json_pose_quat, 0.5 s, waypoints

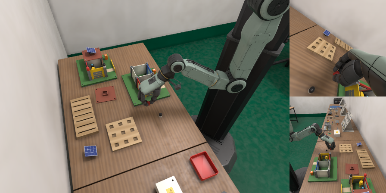R 387 -289 888, 1 0 -100, 75 -66 1, 8, tips 20 43 149, 31 69 150, 9 71 150, -13 50 70. Base. Camera 914 95 1675, -52 -41 -75, -63 78 1
{"arm": {"position": [0.387, -0.289, 0.888], "rotation": [0.003, 0.911, 0.413, 0.002], "gripper": 0.008, "thumb": [0.020, 0.043, 0.149], "index": [0.031, 0.069, 0.150], "middle": [0.009, 0.071, 0.150], "ring": [-0.013, 0.050, 0.070]}, "base": [0.000, 0.000, 0.000]}

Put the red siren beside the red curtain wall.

{"arm": {"position": [0.361, -0.332, 0.920], "rotation": [0.001, 0.911, 0.413, 0.002], "gripper": 0.000, "thumb": [0.020, 0.055, 0.146], "index": [0.030, 0.063, 0.148], "middle": [0.008, 0.064, 0.147], "ring": [-0.013, 0.052, 0.067]}}
